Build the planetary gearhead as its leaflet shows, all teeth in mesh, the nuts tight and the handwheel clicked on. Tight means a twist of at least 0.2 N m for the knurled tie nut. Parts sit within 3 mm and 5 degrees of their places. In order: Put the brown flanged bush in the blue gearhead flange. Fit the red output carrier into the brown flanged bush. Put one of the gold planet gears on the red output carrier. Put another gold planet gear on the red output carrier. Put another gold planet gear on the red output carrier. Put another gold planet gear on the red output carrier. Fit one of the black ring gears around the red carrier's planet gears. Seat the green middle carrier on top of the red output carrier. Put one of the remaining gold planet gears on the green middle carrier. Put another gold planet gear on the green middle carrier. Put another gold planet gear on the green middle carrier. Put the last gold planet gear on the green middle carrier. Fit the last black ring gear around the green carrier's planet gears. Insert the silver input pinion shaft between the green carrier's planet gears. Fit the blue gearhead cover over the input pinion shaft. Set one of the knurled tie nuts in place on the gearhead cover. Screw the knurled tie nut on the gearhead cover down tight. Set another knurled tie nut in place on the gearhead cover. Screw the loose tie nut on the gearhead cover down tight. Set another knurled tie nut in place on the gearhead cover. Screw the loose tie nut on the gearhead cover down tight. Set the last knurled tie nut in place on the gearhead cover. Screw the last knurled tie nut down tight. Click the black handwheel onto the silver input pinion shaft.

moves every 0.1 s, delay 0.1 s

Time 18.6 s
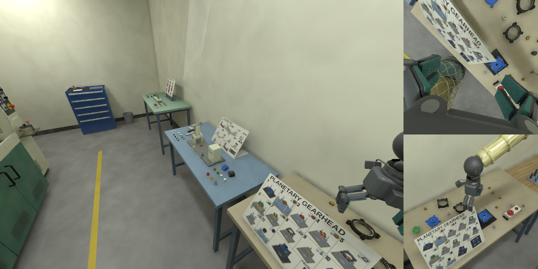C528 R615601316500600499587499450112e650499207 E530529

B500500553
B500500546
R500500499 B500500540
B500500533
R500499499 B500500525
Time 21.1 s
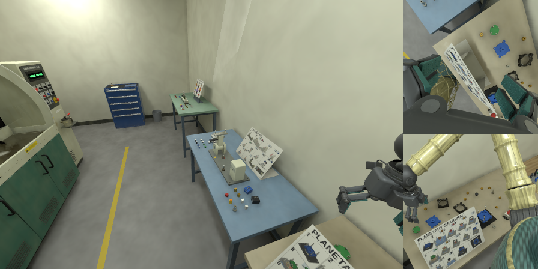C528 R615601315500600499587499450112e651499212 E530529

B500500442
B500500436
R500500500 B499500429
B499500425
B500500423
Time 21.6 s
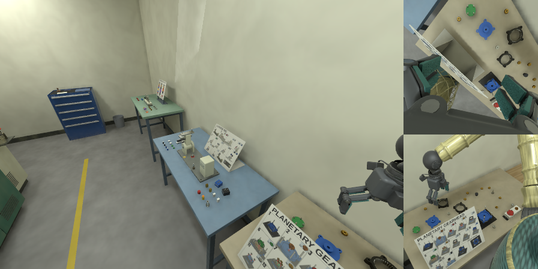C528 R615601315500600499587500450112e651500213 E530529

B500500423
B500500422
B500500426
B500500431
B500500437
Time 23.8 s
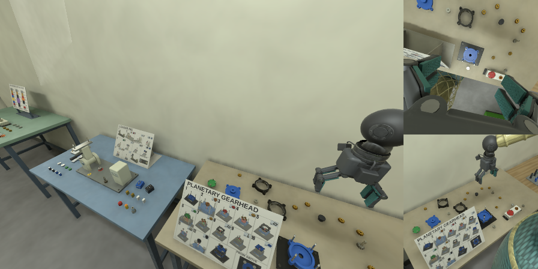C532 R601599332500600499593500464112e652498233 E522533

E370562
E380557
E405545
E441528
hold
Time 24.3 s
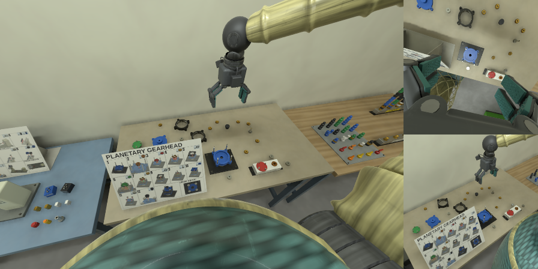C550 R518594376501600499596500527112e619492328 E484551

hold
hold
hold
hold
hold
R505506499
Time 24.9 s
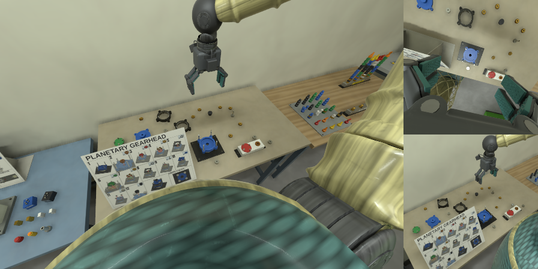C553 R504593378501600499593500537112e609491340 E479553

R512513499500500500460
R522523499500501500460
R530531499500501500460e525519499
R533535498500500500460e528524499
R535537498500500500473e528524497
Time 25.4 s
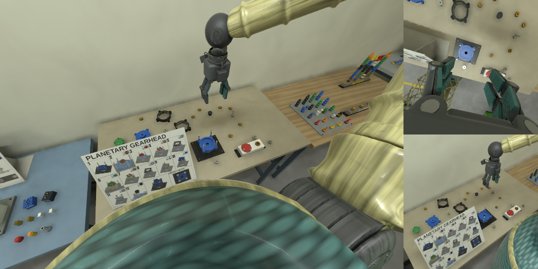C553 R515604377500600499593500536065e616497339 E479553

R535537498e528523495
R534536498501501500500e527524495
R534536497e526525494
R535536498500501499500e526526493
R535536498e526528492
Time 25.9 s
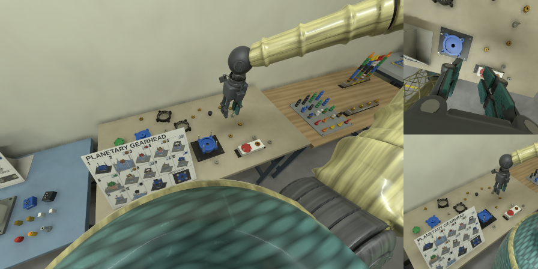C553 R534625376500600500594500535044e632511337 E479553

R534536498e526530491
R534536498501501499500
R535537498
R535537497e525530486
R534535498500501500500e524531484
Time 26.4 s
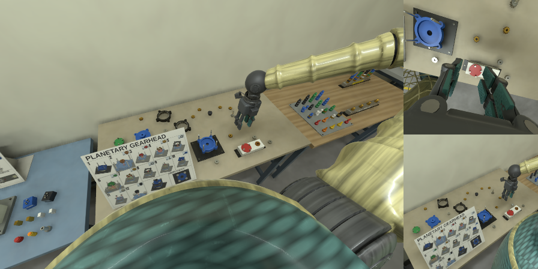C553 R553646375500600500594500534044e646527331 E479553

R535536498e520526484
R534536498
R533535499501501499500e499493497
R533534499e482469510
R530531498e476465516
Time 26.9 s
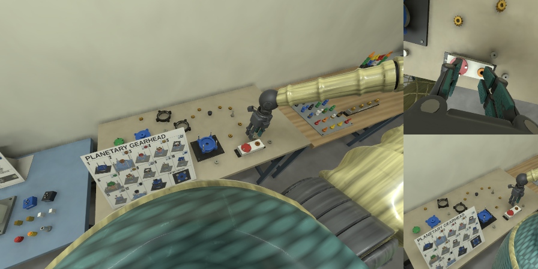C553 R572666375499600500594501533044e654537324 E479553

R525525498e477473516
R518517498e483483513
R512510499e489491509
R505505500e494496505
R501501500
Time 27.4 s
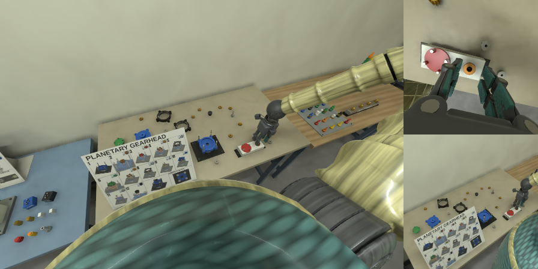C553 R583677374500600500595500533044e645525332 E479553

hold
hold
hold
hold
R498506499
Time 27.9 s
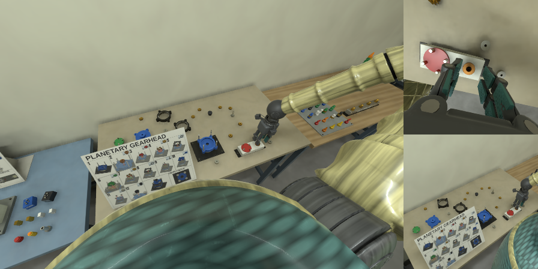C553 R583677374500600500595500533044e644525332 E479553

R497511498
R497513498500501500500
R498512499e503514504
R499510499e503512503
R499506500e502508502
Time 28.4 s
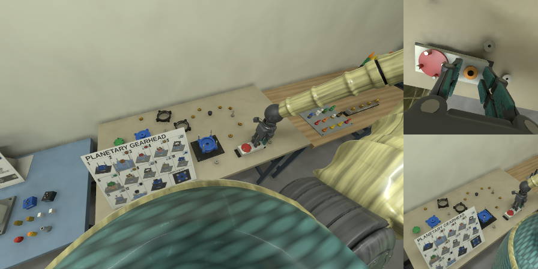C553 R582683373500600500595500532044e645530334 E479553

R499503499
hold
hold
R500499500500500500460
R500499500500500500460
R499500500500500500460
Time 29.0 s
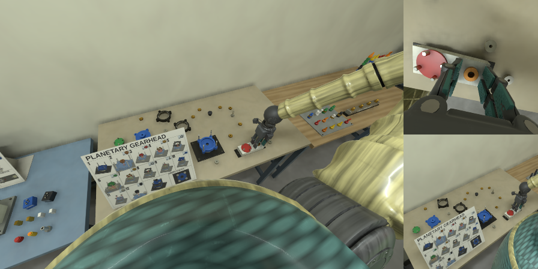C553 R582684373500600500595500532044e646532335 E479553

R499500500500500500470
hold
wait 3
R500491499
R499482499
R492476499e495481495
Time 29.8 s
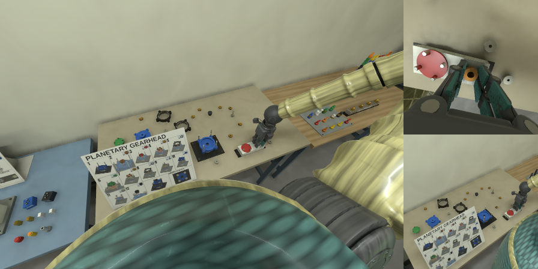C553 R582683373500600500595500532026e645530334 E479553

R484475499e494484497
R471476499500499499500e490488505
R459480499e485493514
R452483498e480495520
R450484498e477494522
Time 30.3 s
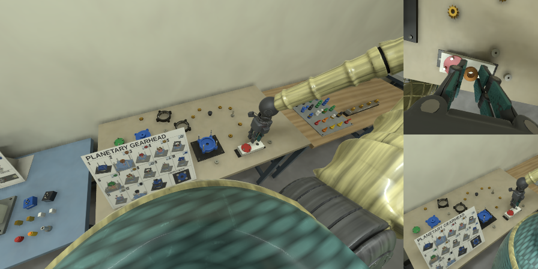C553 R570671373501600500594499533026e640522336 E479553

R450484498500499501500e472492524
R449484498e467490525
R448485498500499501500e464489525
R449486498e462489523
R449489498500499501500e458490524
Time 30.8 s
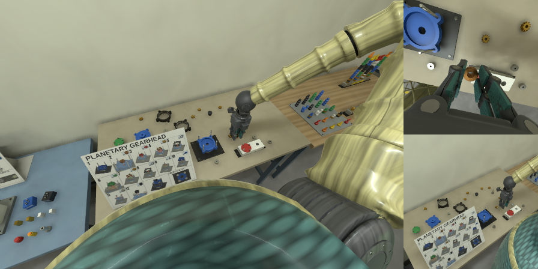C553 R543662372501600500594499534026e622517350 E479553

R449491498e457492523
R450494499e456494522
R453498499500499501500e458497520
R462500499
R472502500
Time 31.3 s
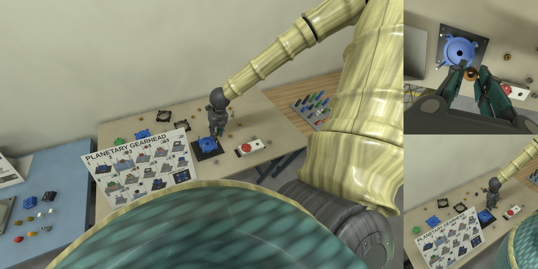C553 R516658371501600500594499535026e597513363 E479553

R485511500
R494522500500500501500
R498531501e489521515
R500534501e489524516
R500527500
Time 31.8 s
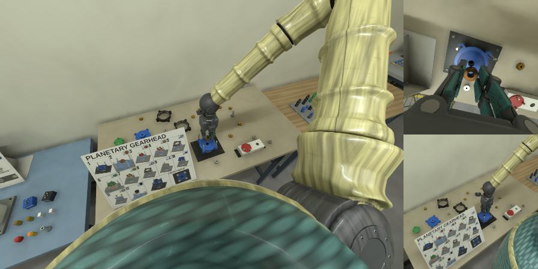C553 R508667371501600500593500536026e585518370 E479553

R500516499
R500507499
hold
hold
hold
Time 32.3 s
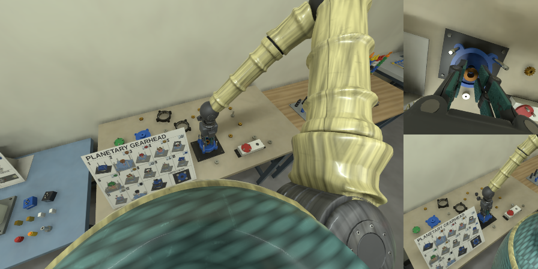C553 R508676371500600500594500535026e582523374 E479553

R500500500
R500502501499500500500
R499504501
R499505501
R500504500
